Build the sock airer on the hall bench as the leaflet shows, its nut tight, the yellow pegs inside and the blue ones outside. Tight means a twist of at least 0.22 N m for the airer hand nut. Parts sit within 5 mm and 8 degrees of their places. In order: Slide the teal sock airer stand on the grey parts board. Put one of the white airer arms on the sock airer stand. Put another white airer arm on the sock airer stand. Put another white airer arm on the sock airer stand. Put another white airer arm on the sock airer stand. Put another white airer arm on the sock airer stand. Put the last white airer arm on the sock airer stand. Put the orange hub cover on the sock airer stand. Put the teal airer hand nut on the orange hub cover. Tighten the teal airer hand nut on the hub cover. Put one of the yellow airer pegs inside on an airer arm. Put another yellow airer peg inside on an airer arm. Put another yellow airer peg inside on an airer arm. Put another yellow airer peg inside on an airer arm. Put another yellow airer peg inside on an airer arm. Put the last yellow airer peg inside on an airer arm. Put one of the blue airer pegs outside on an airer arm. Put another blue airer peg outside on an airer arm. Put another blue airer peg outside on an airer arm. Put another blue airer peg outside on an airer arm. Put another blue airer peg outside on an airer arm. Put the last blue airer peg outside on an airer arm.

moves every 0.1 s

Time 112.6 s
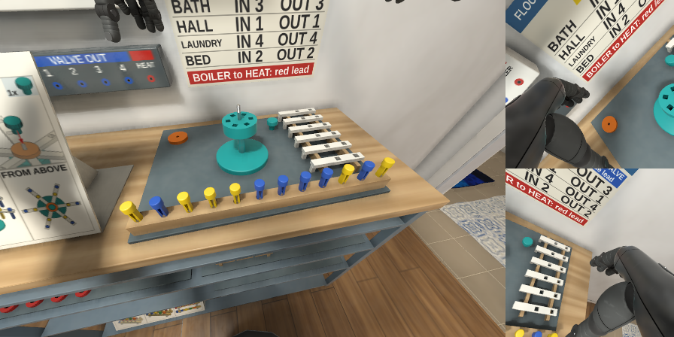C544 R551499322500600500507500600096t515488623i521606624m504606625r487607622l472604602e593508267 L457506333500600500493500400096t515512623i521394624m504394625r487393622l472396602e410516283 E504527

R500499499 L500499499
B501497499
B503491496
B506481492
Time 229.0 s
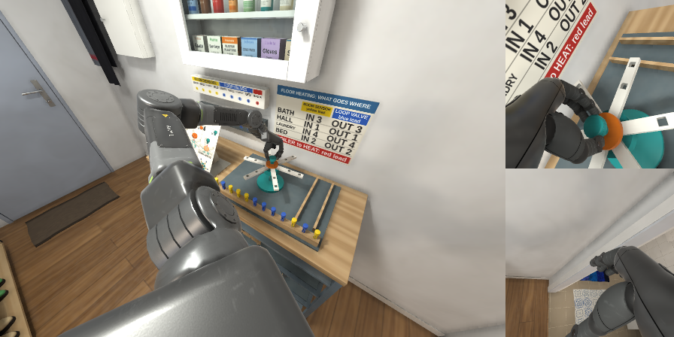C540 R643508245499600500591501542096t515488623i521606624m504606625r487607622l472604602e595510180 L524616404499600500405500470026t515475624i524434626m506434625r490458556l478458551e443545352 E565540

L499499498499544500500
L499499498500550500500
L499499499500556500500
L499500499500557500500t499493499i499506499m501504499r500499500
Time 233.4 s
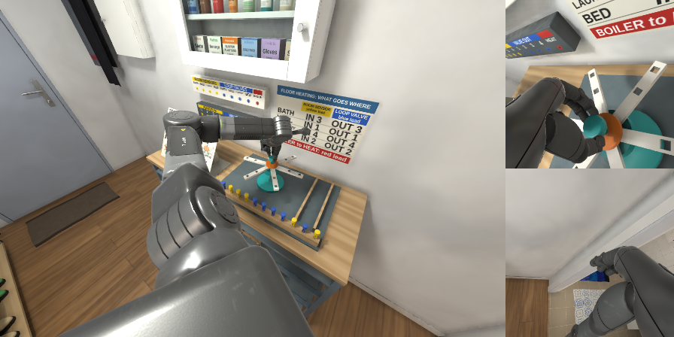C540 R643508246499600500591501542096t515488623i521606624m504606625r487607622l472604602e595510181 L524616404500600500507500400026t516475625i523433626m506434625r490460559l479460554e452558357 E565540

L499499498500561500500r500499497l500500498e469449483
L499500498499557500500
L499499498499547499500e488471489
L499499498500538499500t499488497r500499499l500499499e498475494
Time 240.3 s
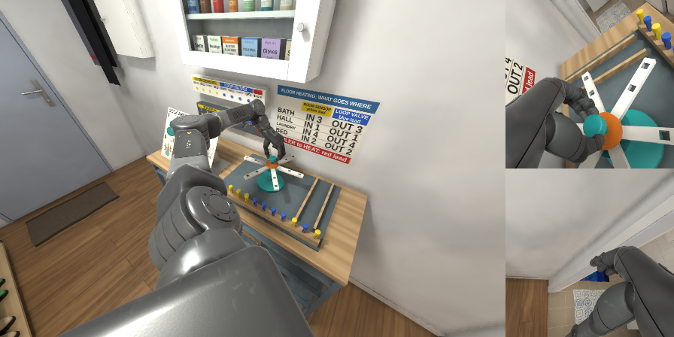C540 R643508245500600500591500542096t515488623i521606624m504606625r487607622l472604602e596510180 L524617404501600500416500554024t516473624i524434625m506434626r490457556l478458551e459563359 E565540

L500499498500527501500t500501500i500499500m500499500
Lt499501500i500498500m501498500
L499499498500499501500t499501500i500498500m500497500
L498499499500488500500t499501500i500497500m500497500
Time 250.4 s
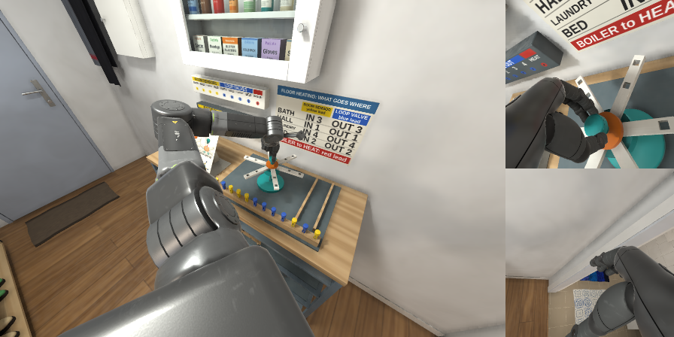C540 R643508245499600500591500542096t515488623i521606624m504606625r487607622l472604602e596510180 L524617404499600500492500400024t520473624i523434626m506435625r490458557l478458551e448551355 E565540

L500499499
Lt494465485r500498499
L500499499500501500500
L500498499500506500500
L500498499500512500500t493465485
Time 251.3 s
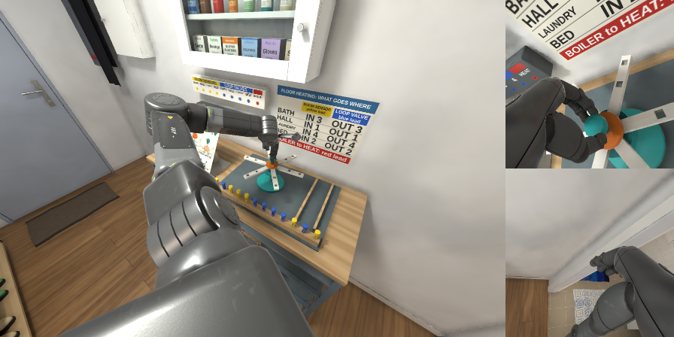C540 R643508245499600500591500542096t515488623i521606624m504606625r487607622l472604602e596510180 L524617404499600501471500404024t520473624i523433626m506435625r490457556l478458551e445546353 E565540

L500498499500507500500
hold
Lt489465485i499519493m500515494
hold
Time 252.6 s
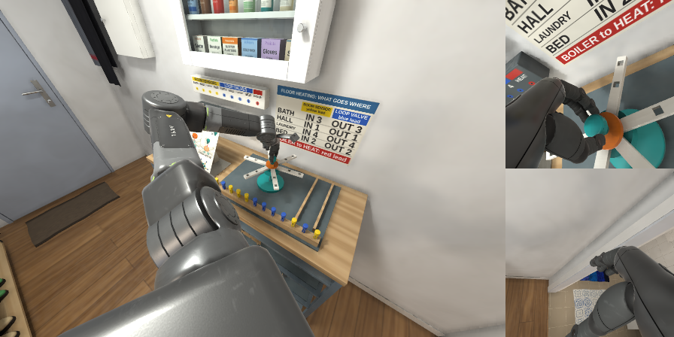C540 R643508245499600500591500542096t515488623i521606624m504606625r487607622l472604602e596510180 L524617404499600501466501406025t517474624i525433626m506435625r490457556l478458551e445545353 E565540

Lt501501500
Lt500502500i500499500m500498500
Lt499502500i500498500m500497500
L500499498t499505500i500495500m500495500r500501501l500500501
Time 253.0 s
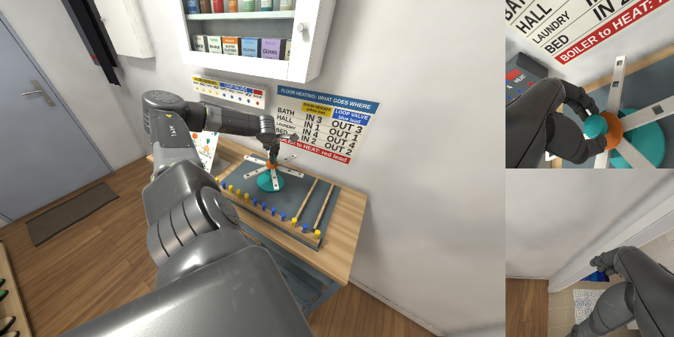C540 R643508245499600500591501542096t515488623i521606624m504606625r487607622l472604602e596510180 L524617404499600500465500406030t518477625i525431626m506432625r490457556l478458551e445545353 E565540

Lt498508500i499492500m500491500r500502504l500502504
Lt498506500i499494500m500494500r500501503l500501503
Lt498502500r500502506l501502505
Lr500501504l501500503
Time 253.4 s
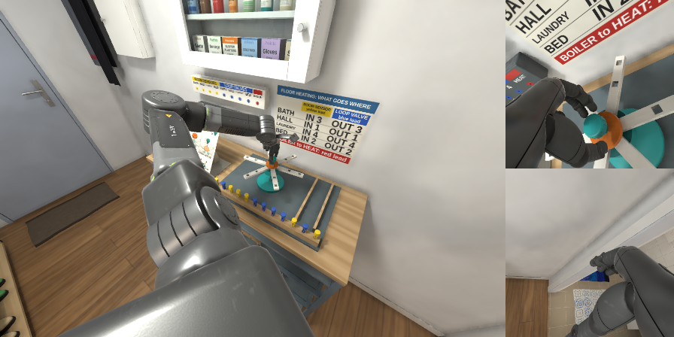C540 R643508245499600500591501542096t515488623i521606624m504606625r487607622l472604602e596510180 L524617404499600500465500406043t516483625i524424626m506425625r490459561l478460555e445544353 E565540

Lt499499500r500500504l500500503
Lr500500503l500500502
hold
Lr500500502l501500501
Lr500500502l501500501
L499495499
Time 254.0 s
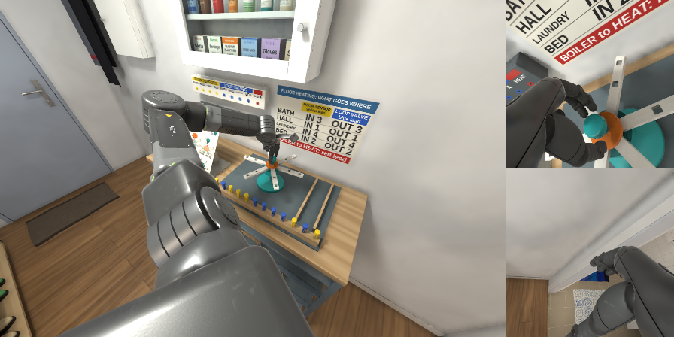C540 R643508245499600500591501542096t515488623i521606624m504606625r487607622l472604602e596510180 L524617404499600500465500406043t515482625i524424626m506425625r490459565l479460558e445544353 E565540

L497489498500499500500r500501501
L488484497500494500500t500499500i500501500l500501501
L473482494500485500500
L454485491500475499500t500497500i499502500m500501500
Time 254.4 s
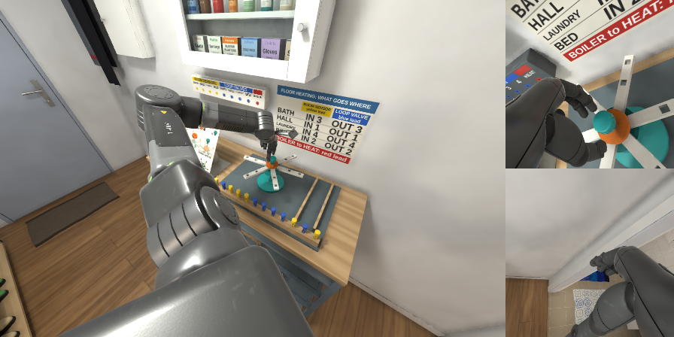C540 R643508245499600500591501542096t515488623i521606624m504606625r487607622l472604602e595510180 L519613403499600500473500404042t515481625i524425626m506425625r490460566l479461559e442540351 E565540

L437491488500467499500t500492499i499505499m500504499r500500498l500500499
L427497486500462500500t500499500i500502500m500501500r500500499l501500500
L422502486500459500500t500492498i500505499m500504499l500500499
L422513486500458500500t499501500i500501500m500500501r500500501l500500501
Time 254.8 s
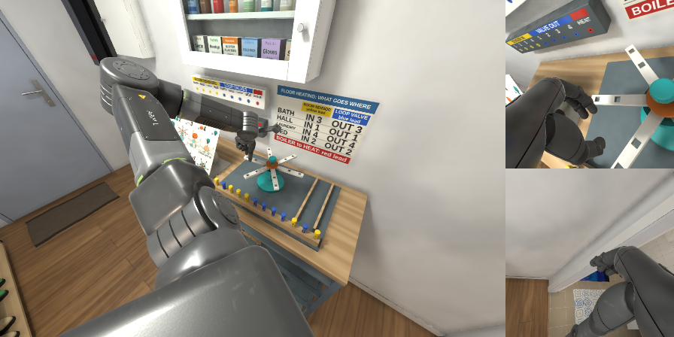C540 R643508245499600500591501542096t515488623i521606624m504606625r487607622l472604602e596510180 L494611399500600500519500402034t515477624i524428625m506427625r490460565l479461559e436526342 E565540

L423530487499457500500t500497500i500502500m500501500
L428545487499460500500t500493499i500503499m500503499r500499498l500499499
L436551489499465501500t500500501i500500501m500501500r500499500l501500500
L451545491500474501500t500503500i500499500
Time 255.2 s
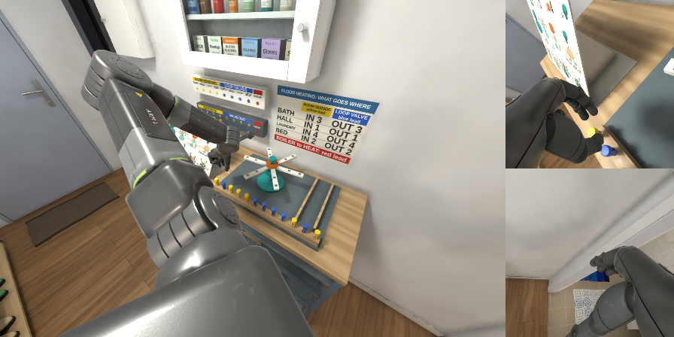C540 R643508246499600500591500542096t515488623i521606624m504606625r487607622l472604602e596510180 L466626395501600500566499425026t515471623i524431625m506430624r490459565l478461559e434525340 E565540

L471529494500484501500t500506501r500500501
L487513496500492501500
hold
hold
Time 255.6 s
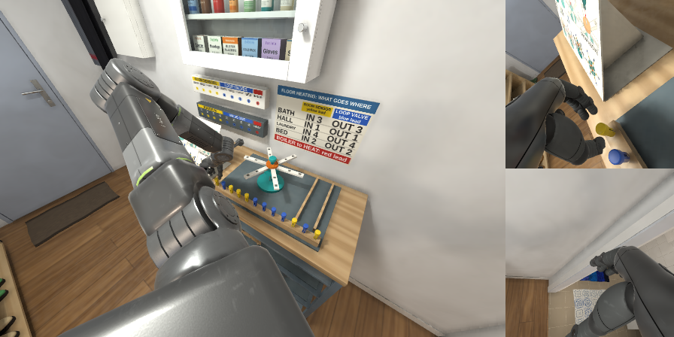C540 R643508245500600500591500542096t515488623i521606624m504606625r487607622l472604602e596510180 L458634393500600500577500436033t515477624i524430625m506429625r490459566l479461559e435528342 E565540

hold
L500499500
hold
Le493507498
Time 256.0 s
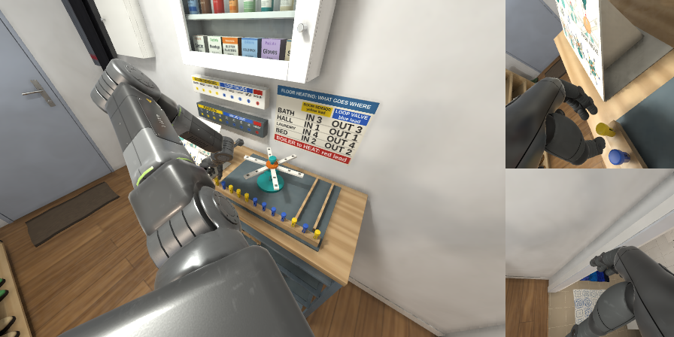C540 R643508245500600500591500542096t515488623i521606624m504606625r487607622l472604602e596510180 L458634393500600500576500436033t515477624i524430625m506429625r490459566l479461559e435528343 E565540

Le486514495
Le484517494
Le485517494
Le486517494
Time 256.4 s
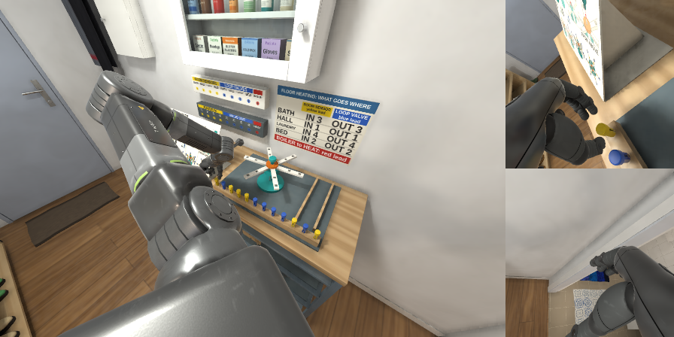C540 R643508245499600500591500542096t515488623i521606624m504606625r487607622l472604602e596510180 L458634393500600500576500436033t515477624i524430625m506429625r490459566l479461559e430534341 E565540

Le485518493
Le486519493
Le487519493
Le488519493
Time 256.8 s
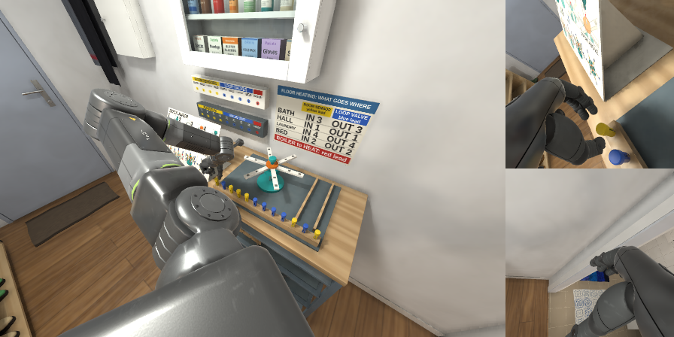C540 R643508245499600500591500542096t515488623i521606624m504606625r487607622l472604602e596510180 L458634393500600500576500436033t515477624i524430625m506429625r490459566l479461559e425541338 E565540

Le490520494
Le491521494
Le489522492
Le490522492
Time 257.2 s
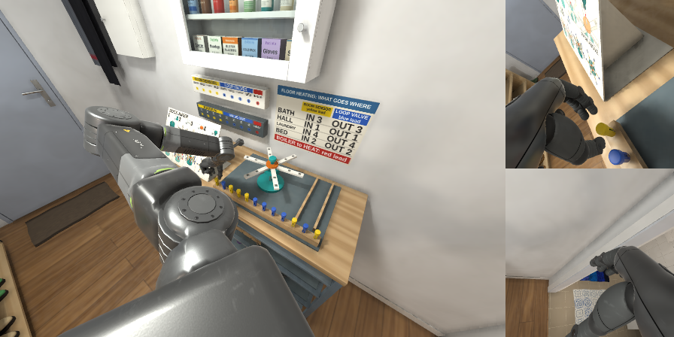C540 R643508245500600500591500542096t515488623i521606624m504606625r487607622l472604602e596510180 L458634393500600500576500435033t515477624i524430625m506429625r490459566l479461559e421549335 E565540

Le491524492
Le492524493
Le494525491
Le495526492
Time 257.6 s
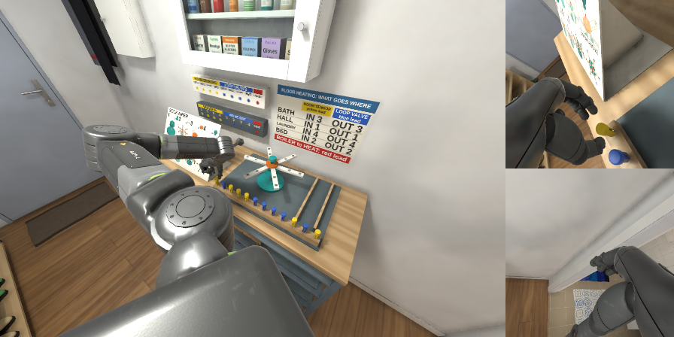C540 R643507245499600500591500542096t515488623i521606624m504606625r487607622l472604602e595509181 L458633393500600500576500436033t515477624i524430625m506429625r490459566l479461559e418557332 E565540

L501499499
hold
hold
hold
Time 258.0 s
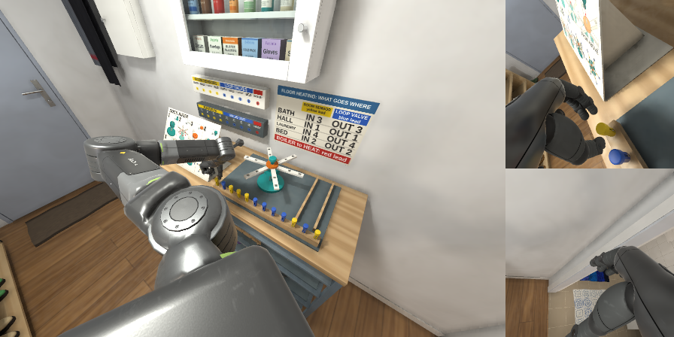C540 R643508245500600500591500542096t515488623i521606624m504606625r487607622l472604602e596510180 L458634393500600500576500436033t515477624i524430625m506429625r490459566l479461559e417562331 E565540

hold
hold
L500502499
L500505499
L499510499
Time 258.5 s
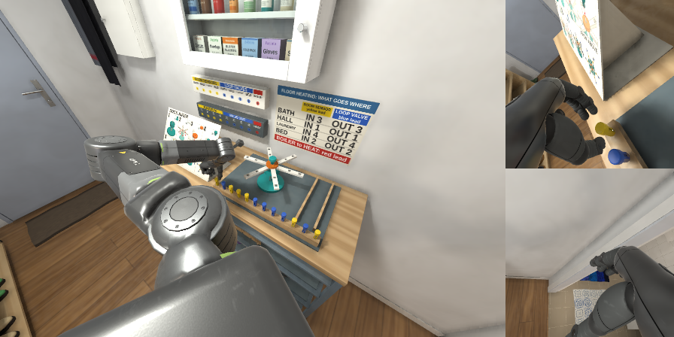C540 R643508245500600500591500542096t515488623i521606624m504606625r487607622l472604602e596510180 L458635393500600500576500436033t515477624i524430625m506429625r490459566l479461559e417562331 E565540

L499513499
L500512499
L500508499t500497500i500502500m500502500
L501503499t500494500i500504500m500505500
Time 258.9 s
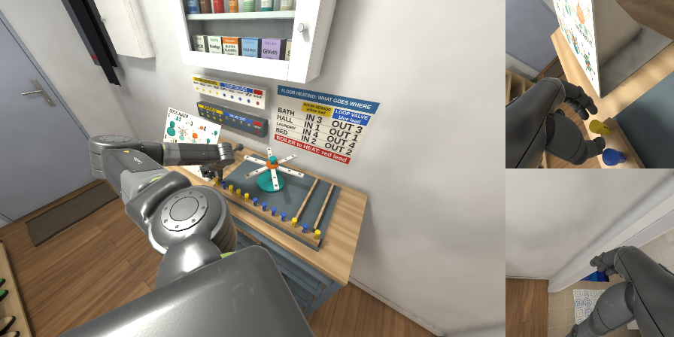C540 R643508245500600500591500542096t515488623i521606624m504606625r487607622l472604602e596510180 L458639393500600500576500436032t515477624i524430625m506429625r490459566l479461559e418562332 E565540

hold
L501499499t500495500i500504500m500505500
Lt500496500i500504500m500505500
Lt500496500i500504500m501505500
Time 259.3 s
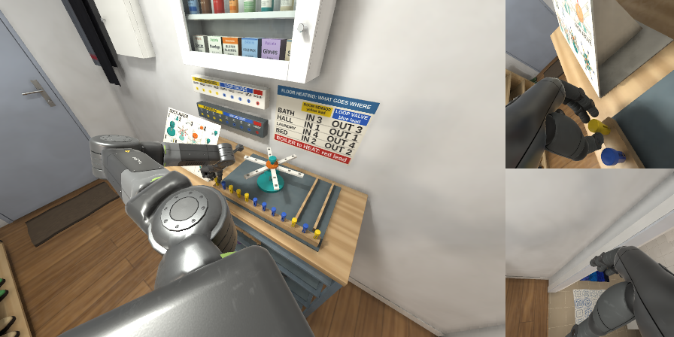C540 R643508245500600500591500542096t515488623i521606624m504606625r487607622l472604602e596510180 L458640393500600500576500436020t515470624i524435625m506436625r490459566l479461559e418562333 E565540

Lt500496500i500504500m501505500
Lt500496500i500504500m500505500
Lt500496500i500504500m500505500
Lt500499500i499500500m500501500
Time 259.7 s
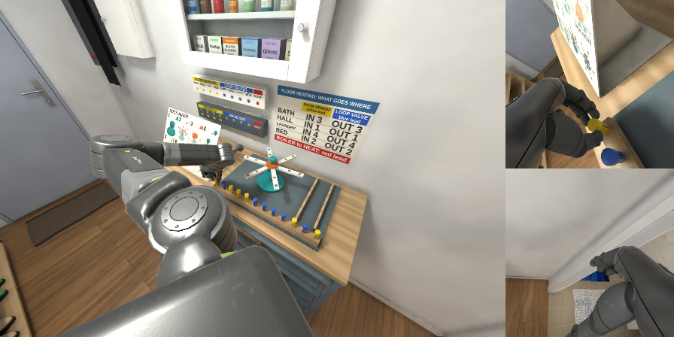C540 R643508245500600500591500542096t515488623i521606624m504606625r487607622l472604602e596510180 L458640393500600500576500436013t515468625i524438625m506441626r490459566l479461559e418562333 E565540

Lt500493498i499502499m500502499
Lt501487495i499504498m499504497r500500497l500500498
L500498499t501485495i499507498m499506497
L500494499r500500497l501500497
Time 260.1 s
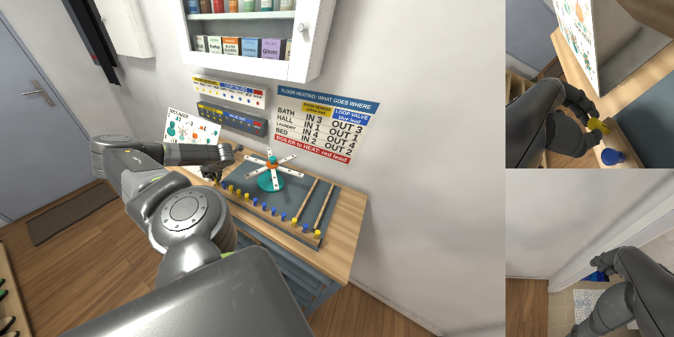C540 R643508245500600500591500542096t515488623i521606624m504606625r487607622l472604602e596510180 L458640393500600500576500436011t515465624i523438625m506441625r490459564l479461558e418562333 E565540

L501486499i499508498m500506498r500500497l501499497
L503469500500501500500e494499493
L507452502500503500500r500500497l500500498e494499492
L519439508500508500500r500500497l500500498e501498501
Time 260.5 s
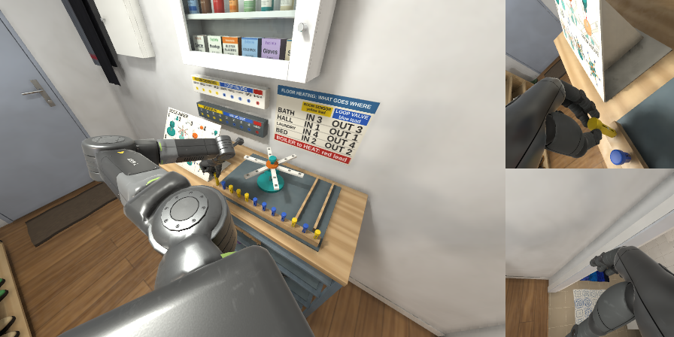C540 R643508245500600500591500542096t515488623i521606624m504606625r487607622l472604602e596510180 L459630394500600500576500434010t515465624i524438625m506442625r490459561l479460555e416562330 E565540

L535436516500515500500e510495513
L553443525500522500500i499508497r500499497l500499498e521494526
L564454531500527500500e531495534
L571472534500529500500e536495536
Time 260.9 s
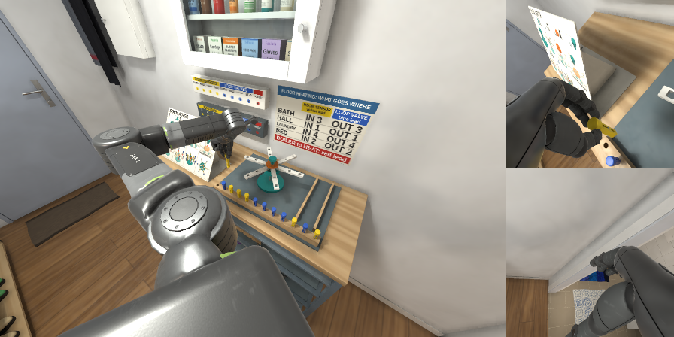C540 R643508245500600500591500542096t515488623i521606624m504606625r487607622l472604602e596510181 L476608402500600500557500418010t515465624i524439625m506442625r490459557l479460552e423560338 E565540

L572486534500530500500r499499499l500499499e540494535
L571496533501530500500e541493532
L570499533501530500500
L567499531501529499500r500499499l500499499
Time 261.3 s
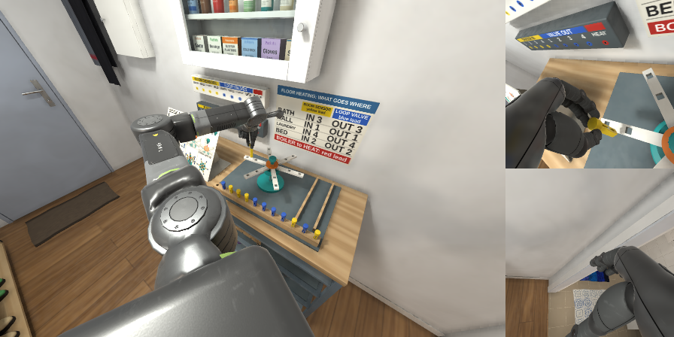C540 R643508245499600500591500542096t515488623i521606624m504606625r487607622l472604602e596510180 L503605415499600499520499402010t515465624i524439625m506442625r490458557l478459552e439557350 E565540

L563499529501527499500
L547504522501520499500
L530507514501513499500
L513506506
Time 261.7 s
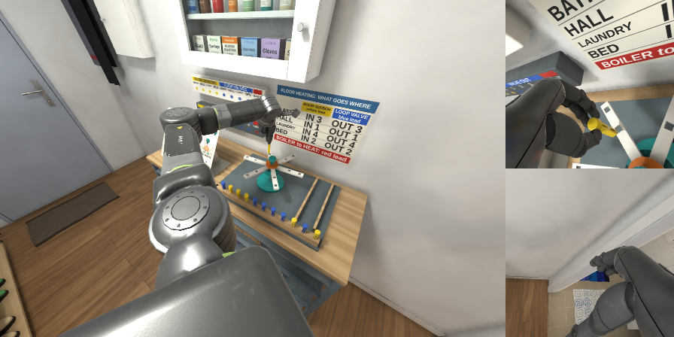C540 R643508245499600500591501542096t515488623i521606624m504606625r487607622l472604602e595510180 L522606424500600499492499400010t515465624i524439625m506442625r490457556l478458551e452556357 E565540

L504503501501502500500
hold
hold
hold
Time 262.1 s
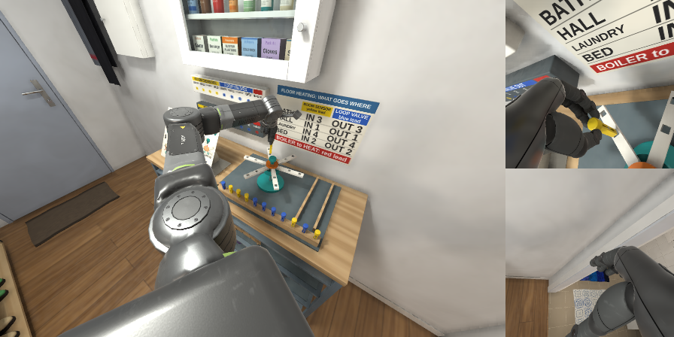C540 R643508245499600500591500542096t515488623i521606624m504606625r487607622l472604602e596510180 L523607425499600500490500400010t515465624i524439625m506442625r490457556l478458551e454556358 E565540

hold
hold
L499498499501499499500
L499498498503497499500
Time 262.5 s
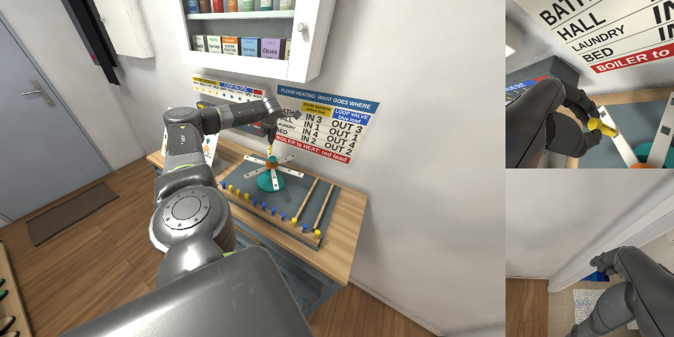C540 R643508245499600500591501542096t515488623i521606624m504606625r487607622l472604602e595510180 L523608425500600500491500400010t515465624i524439625m506442625r490457556l478458551e453556357 E565540

L498499497504494499500
L498501497504493500500
L498503497503495500500
L499505498
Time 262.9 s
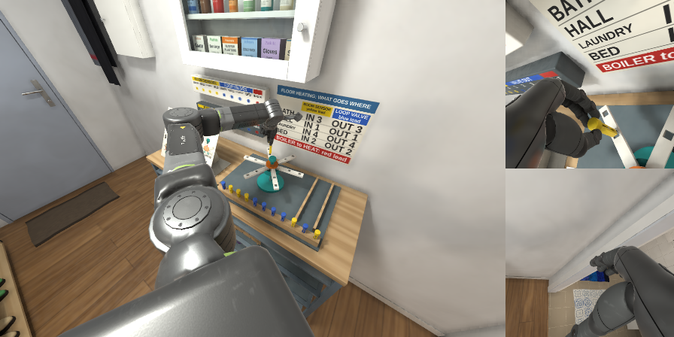C540 R643508245499600500591501542096t515488623i521606624m504606625r487607622l472604602e595510180 L523609424500600505498505400010t515465624i524439625m506442625r490457556l478458551e453556357 E565540

L500506498501499500500
L500506499
L500504498
L499502499
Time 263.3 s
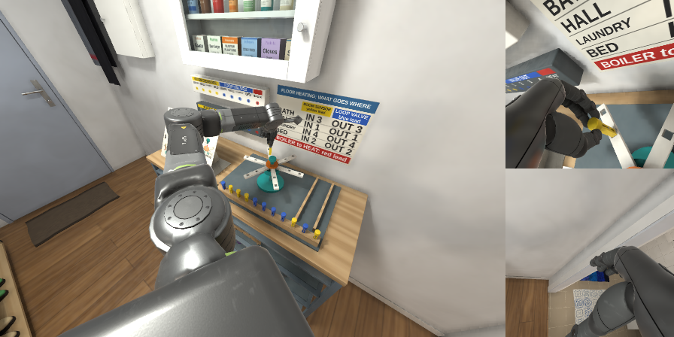C540 R643508245499600500591501542096t515488623i521606624m504606625r487607622l472604602e595510180 L523611424500600506499506400010t515465624i524439625m506442625r490457556l478458551e453556357 E565540

L499501498
hold
hold
L500498499
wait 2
L500500498
